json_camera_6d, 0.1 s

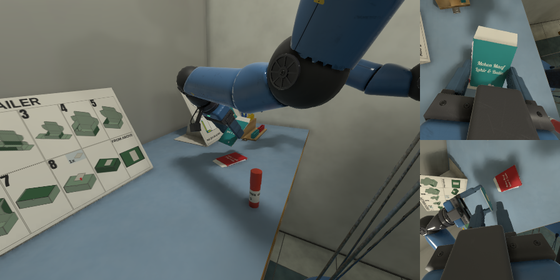R 169 -123 669, -67 73 12, 71 59 38, 26. L 72 -31 647, 55 57 61, 58 26 -77, 69. Base. Camera 321, -2 -94 -35
{"right": {"position": [0.169, -0.123, 0.669], "rotation": [-0.211, -0.344, 0.915, 0.713, 0.586, 0.385], "gripper": 0.026}, "left": {"position": [0.072, -0.031, 0.647], "rotation": [0.594, -0.782, 0.189, 0.584, 0.258, -0.770], "gripper": 0.069}, "base": [0.000, 0.000, 0.000]}

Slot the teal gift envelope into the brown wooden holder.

{"right": {"position": [0.169, -0.123, 0.669], "rotation": [-0.211, -0.344, 0.915, 0.713, 0.586, 0.385], "gripper": 0.026}, "left": {"position": [0.086, -0.045, 0.665], "rotation": [0.659, -0.752, 0.002, 0.362, 0.315, -0.878], "gripper": 0.065}, "base": [0.000, 0.000, 0.000]}
